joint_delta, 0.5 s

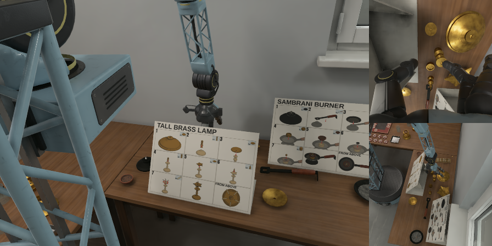R joints 14 76 -1 89 3 15 -12, 696 -169 145, 0 -1 -100, 100 -8 0, 60, tips 0 -43 175, 30 124 157, 0 41 178, -30 124 157. Torso joints 880. Camera -279 -336 805, 83 23 -50, 22 -97 -7

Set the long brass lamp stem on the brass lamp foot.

R517514519455438531414500t500499500i500500500m500500500r500500500
